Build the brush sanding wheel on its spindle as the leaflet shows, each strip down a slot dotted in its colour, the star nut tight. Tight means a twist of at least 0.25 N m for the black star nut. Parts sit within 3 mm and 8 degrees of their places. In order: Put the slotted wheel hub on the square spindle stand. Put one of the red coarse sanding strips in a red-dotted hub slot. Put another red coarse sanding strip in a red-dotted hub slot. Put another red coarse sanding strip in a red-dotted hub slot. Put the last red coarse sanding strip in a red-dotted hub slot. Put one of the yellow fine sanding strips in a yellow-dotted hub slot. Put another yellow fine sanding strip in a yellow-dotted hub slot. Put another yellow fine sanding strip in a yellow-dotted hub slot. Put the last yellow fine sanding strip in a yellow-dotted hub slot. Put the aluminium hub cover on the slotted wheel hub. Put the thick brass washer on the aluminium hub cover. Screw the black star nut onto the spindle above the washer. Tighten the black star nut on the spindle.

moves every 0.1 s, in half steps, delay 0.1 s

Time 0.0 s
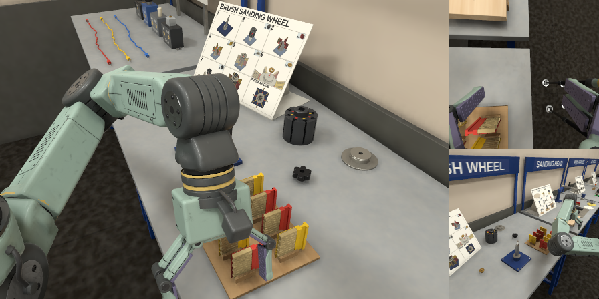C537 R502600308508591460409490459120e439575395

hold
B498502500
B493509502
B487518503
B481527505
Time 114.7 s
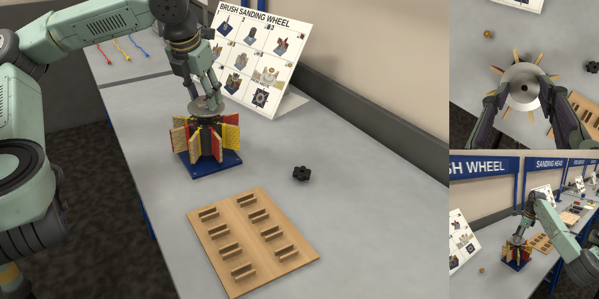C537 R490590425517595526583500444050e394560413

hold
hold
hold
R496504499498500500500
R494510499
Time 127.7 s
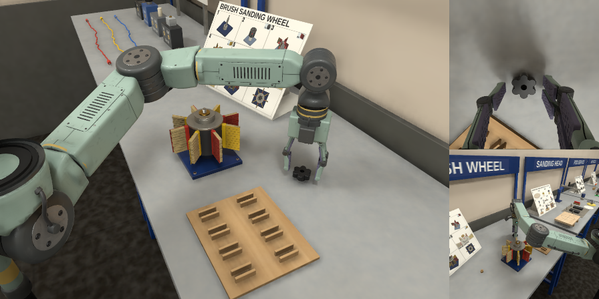C537 R549627402500600500594500465062e460571415

R500508500
hold
R498500500500500500462
hold
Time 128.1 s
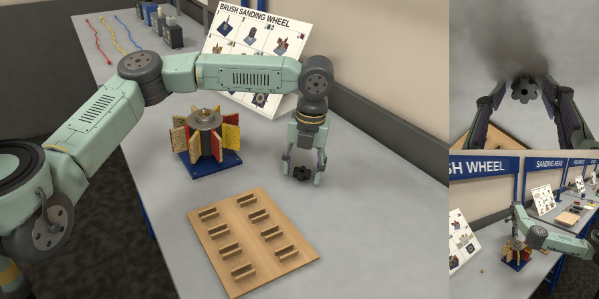C537 R549629402500600500594500465062e460573416

hold
hold
hold
hold
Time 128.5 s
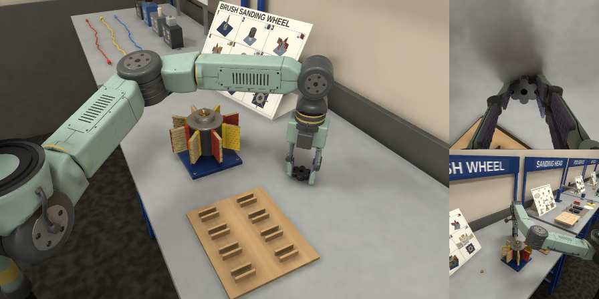C537 R549629402500600500594500465041e459573416

hold
hold
hold
hold
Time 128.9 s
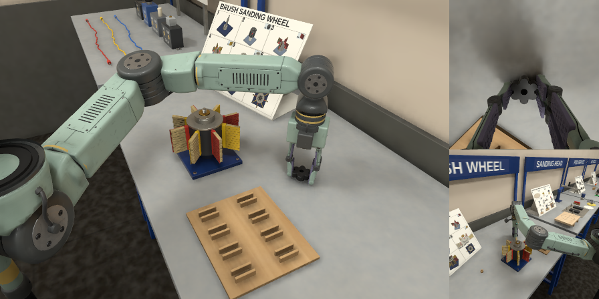C537 R549629402500600500594500465040e459573416

hold
hold
R502486500
R500468502
R493440503500492500500
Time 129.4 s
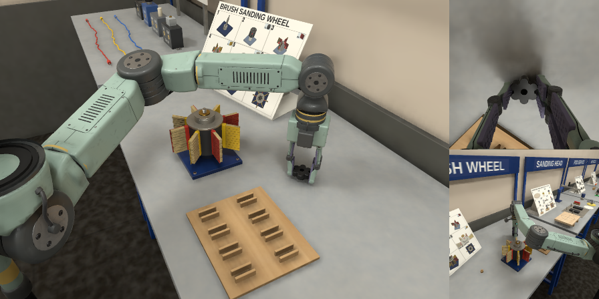C537 R549628402500600500594500465040e460573415

R482420509500482500500
R465410517500474500500
R449412524500468500500
R430424529500466500500
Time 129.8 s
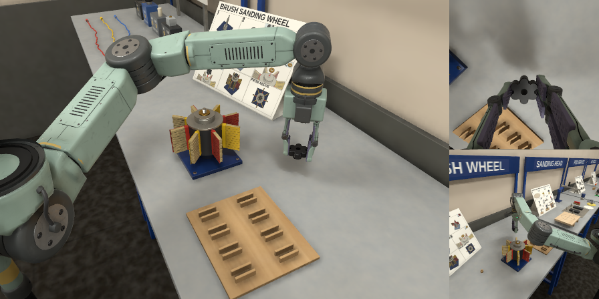C537 R544611405500600500598500478040e456565414

R418438531500466502500
R412450532500464502500
R409458534498464502500
R405464533498466502500
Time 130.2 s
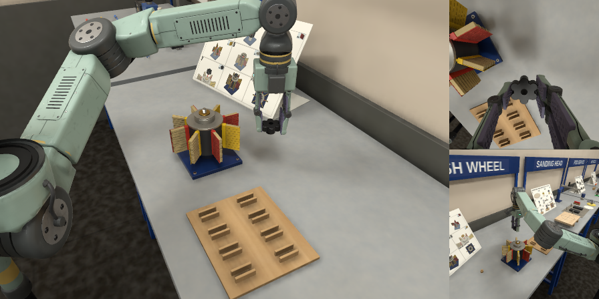C537 R527599411501600501600499504040e440556416

R401468537500466502500
R401470538500466502500
R402474541500466502500e412498494
R406478539500468500500e422524504
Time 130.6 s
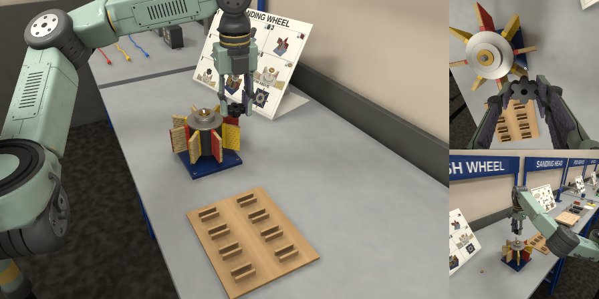C537 R506592419501600500596499528040e421552415

R413484536498474502500e431528501
R433496528498482502500e448518498
R461506516
R487508506
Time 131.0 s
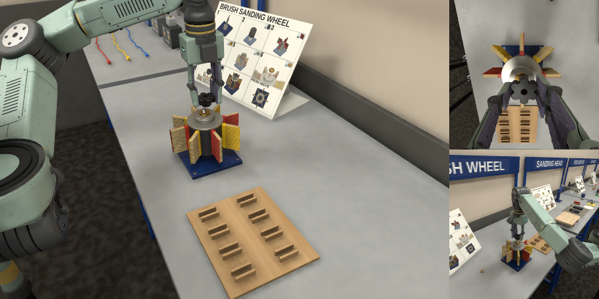C537 R491589425501600500590500544040e406556414

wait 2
R500500500
hold
R502504500
R502508498
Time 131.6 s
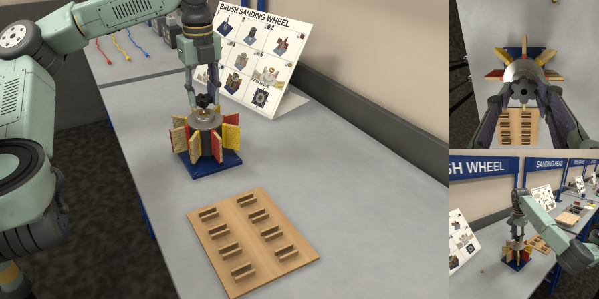C537 R490590426500600500590500544040e404556414

R502514498
R500516498
R500510500
hold
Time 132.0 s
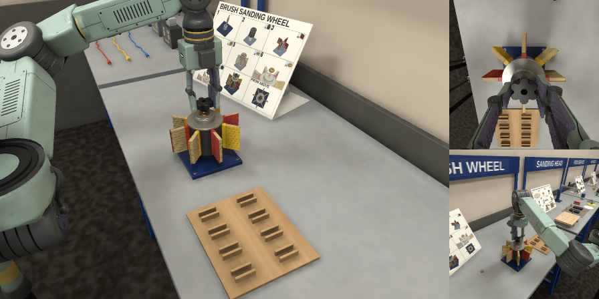C537 R490593425500600500590500544040e404557415

hold
R500504502500544500500
R500504502500590500500
R500504500500612500500e503514507
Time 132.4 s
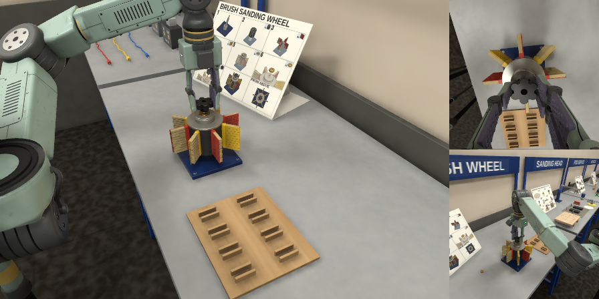C537 R490593425500600500597500525040e404558415

R500504500500612500500e502504502
R500502500500614500500e500496498
R500502500500614500500e502504502
R500502500500614500500e498496498
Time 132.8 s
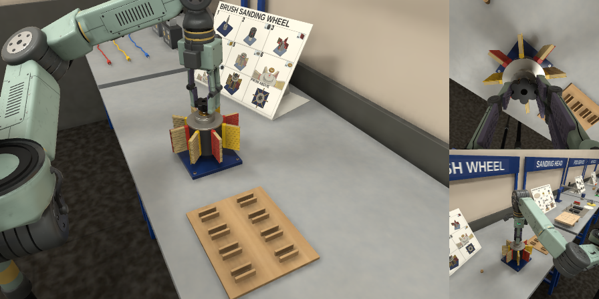C537 R490593425500600500585500448040e405560416

R500502500500614500500e500500500
R500504500500614500500e498500500
R500504500500612500500e500506502
R500504500500612500500e498500500
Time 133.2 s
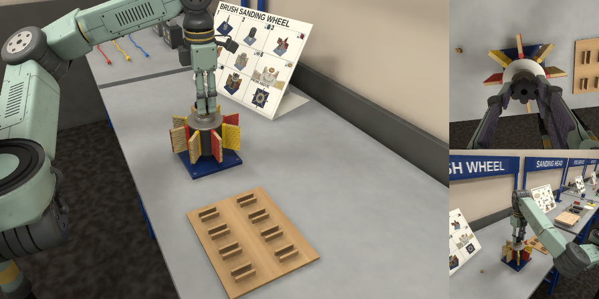C537 R490593425500600500521500402040e405560416

R500504500500612500500e500504502
R500504500500612500500e498500500
R500502500500616500500e500502500
R500502500500612500500e498500500
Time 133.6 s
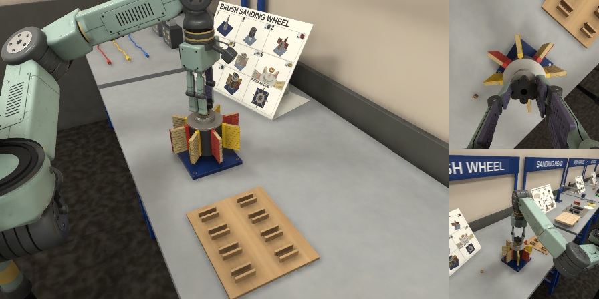C537 R490593425500600500444500417040e405560416

R500502500500614500500e500506502
R500502500500610500500e498500500
R502502500500610500500e500506502
R502504500500610500500e498500500
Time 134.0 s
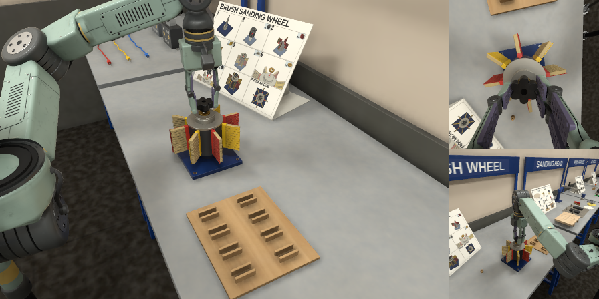C537 R490593425500600500402500483040e405561416

R502502502500614500500e500502500
R500502500500612500500e498500500
R500502500500612500500e501510504
R500502500500612500500e499508504
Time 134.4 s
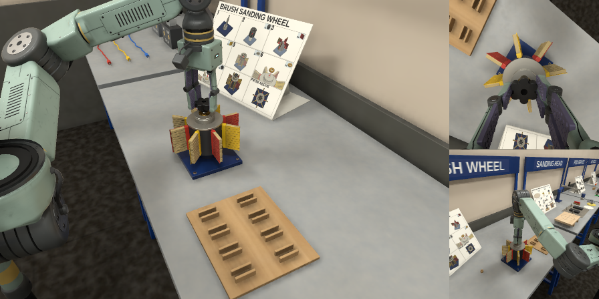C537 R490593425500600500420500560040e405561416

R500502500500602500500e500506502
R500502500500566500500
hold
hold
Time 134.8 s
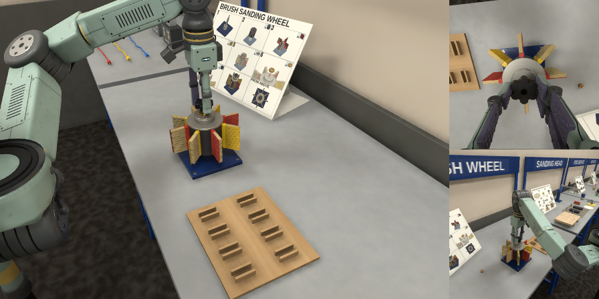C537 R490593425500600500467500594040e405562417

R500502500500500500500
hold
R500502500500500500516
hold
hold
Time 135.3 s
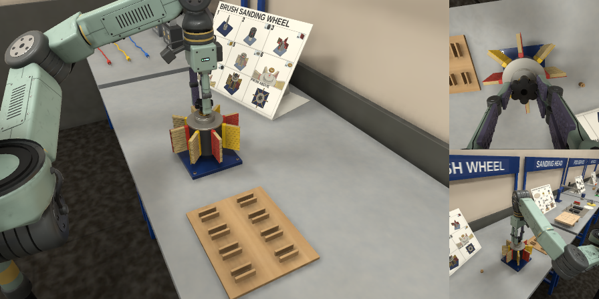C537 R490593425500600500468500595044e405563417

hold
hold
hold
R500500500500492500500
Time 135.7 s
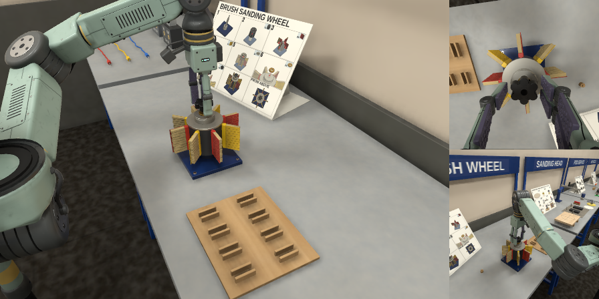C537 R490593425500600500468500595056e405563417

R500500500500456500500
R498500500500414500500e489462482
R500500500500392500500
R500498500500390500500e495484491
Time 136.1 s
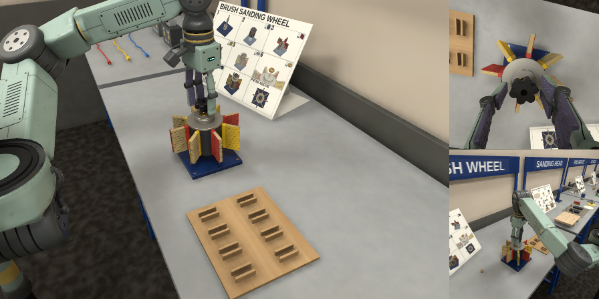C537 R490593425500600500433500574056e404559415

R500500500500388500500e500500500
R500502502500390498500e500504502
R500500500500388498500e498496498
R502500500500388500500e500500500
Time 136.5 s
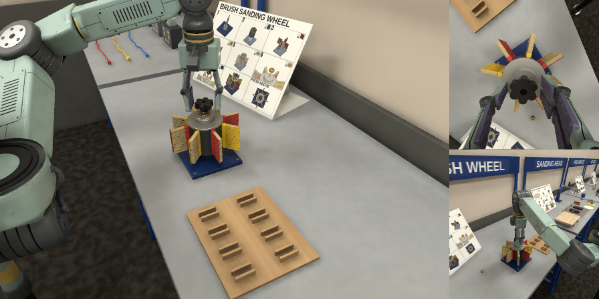C537 R490593425500600500400500503056e404557414

R502500500500388500500e502500500
R502500500500388500500e502500500
R500500500500390500500e500500500
R498500500500390500500e500500500
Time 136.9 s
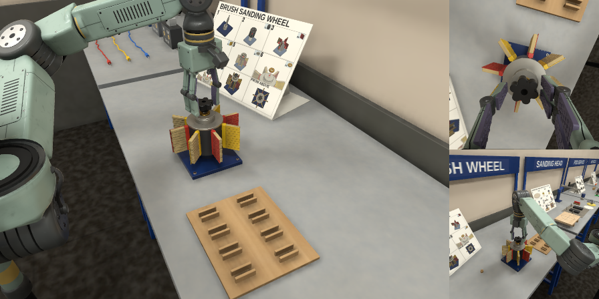C537 R490593425500600500429500430056e404556414

R498500500500388500500e498500500
R500500500500388500500e498500500
R502500500500390500500e500498500
R502502502500390500500e500500500
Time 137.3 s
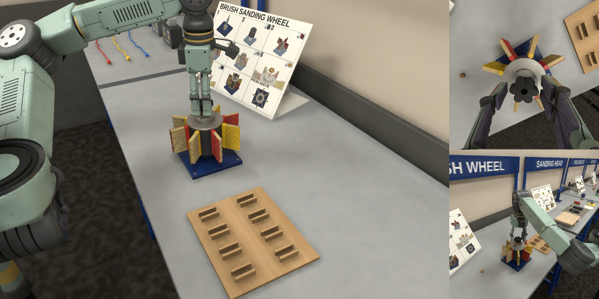C537 R490593425500600500502500400056e404556414

R500500502500390500500e502506502
R498500500500390500500e500502500
R500498500500390500500e500500500
R500498500500388500500e498494498
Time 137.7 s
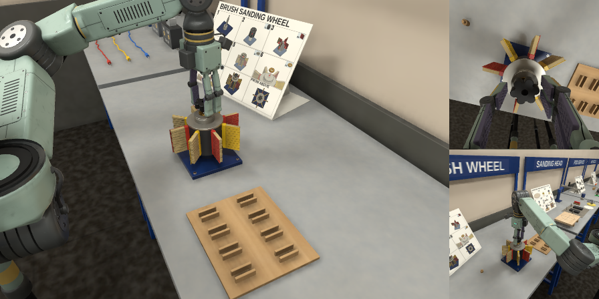C537 R490593425500600500573500431056e404557414

R500500500500386500500e500500500
R500500500500388500500e500504502
R500500500500390500500e500504502
R500500500500388500500e500498500
